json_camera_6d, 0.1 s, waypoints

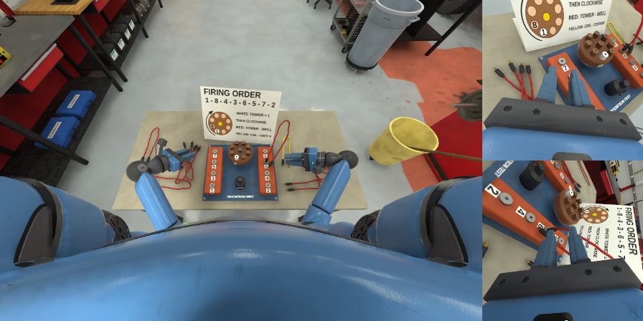R 214 -5 734, -85 -2 53, -31 -79 -53, 23. L -233 -32 732, 53 -31 79, 79 52 -33, 23. Base. Head 0 63. Camera 832, 0 -45 -89
{"right": {"position": [0.214, -0.005, 0.734], "rotation": [-0.425, 0.613, -0.666, -0.312, -0.790, -0.528], "gripper": 0.023}, "left": {"position": [-0.233, -0.032, 0.732], "rotation": [0.308, -0.795, -0.523, 0.788, 0.521, -0.327], "gripper": 0.023}, "base": [0.000, 0.000, 0.000], "head": [0.000, 1.099]}

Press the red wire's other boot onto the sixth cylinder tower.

{"right": {"position": [0.193, -0.001, 0.745], "rotation": [-0.297, 0.772, -0.562, -0.448, -0.632, -0.632], "gripper": 0.023}, "left": {"position": [-0.292, -0.034, 0.721], "rotation": [0.293, -0.762, -0.578, 0.765, 0.549, -0.336], "gripper": 0.023}, "base": [0.000, 0.000, 0.000], "head": [0.006, 1.097]}
